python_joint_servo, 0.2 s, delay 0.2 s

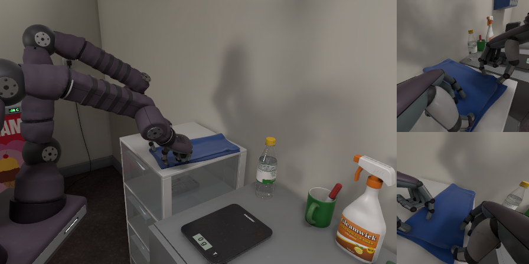R joints -63 46 -16 86 28 23 -3, 473 324 25, -23 35 -91, 79 61 3, 22, tips 15 15 140, 15 69 141, 6 35 79, -9 32 70, -22 32 63. L joints 61 -11 17 120 46 41 -57, 398 418 19, 14 -40 -90, -97 -23 -5, 21, tips 15 -16 140, 15 -68 140, 6 -35 80, -9 -32 70, -22 -32 63. Torso joints 382. Camera 705 -570 509, -15 91 -38, 99 17 2
right.servo_j([-1.091, 0.797, -0.284, 1.509, 0.494, 0.402, -0.048])
right.gripper.move(0.022)
right.move_thumb(0.015, 0.015, 0.140)
right.move_index(0.015, 0.069, 0.141)
right.move_middle(0.006, 0.035, 0.079)
right.move_ring(-0.009, 0.032, 0.070)
right.move_little(-0.022, 0.032, 0.063)
left.servo_j([1.058, -0.186, 0.299, 2.091, 0.796, 0.724, -0.998])
left.gripper.move(0.021)
left.move_thumb(0.015, -0.016, 0.140)
left.move_index(0.015, -0.068, 0.140)
left.move_middle(0.006, -0.035, 0.080)
left.move_ring(-0.009, -0.032, 0.070)
left.move_little(-0.022, -0.032, 0.063)
torso.move(0.382)

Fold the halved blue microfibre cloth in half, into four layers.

right.servo_j([-1.076, 0.815, -0.271, 1.497, 0.495, 0.399, -0.057])
right.gripper.move(0.000)
right.move_thumb(0.016, 0.035, 0.135)
right.move_index(0.017, 0.049, 0.134)
right.move_middle(0.007, 0.035, 0.077)
right.move_ring(-0.009, 0.032, 0.067)
right.move_little(-0.022, 0.032, 0.061)
left.servo_j([1.058, -0.170, 0.315, 2.080, 0.763, 0.720, -0.963])
left.gripper.move(0.000)
left.move_thumb(0.016, -0.036, 0.136)
left.move_index(0.017, -0.049, 0.134)
left.move_middle(0.006, -0.035, 0.077)
left.move_ring(-0.009, -0.032, 0.067)
left.move_little(-0.022, -0.032, 0.061)
